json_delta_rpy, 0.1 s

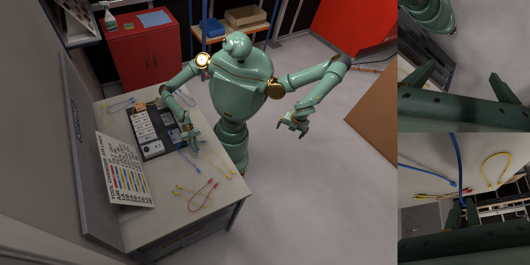R 532 -29 942, 44 68 -58, -84 54 -1, 12. L 284 392 1118, -14 -3 -99, 1 100 -3, 110. Base. Camera 1112 326 2020, -52 -30 -80, -51 86 0

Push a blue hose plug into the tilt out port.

{"right": {"position": {"x": -13.3, "y": -20.2, "z": 10.1}, "rotation": {"roll": -1.3, "pitch": -1.5, "yaw": 1.0}, "grip": 0.00}}
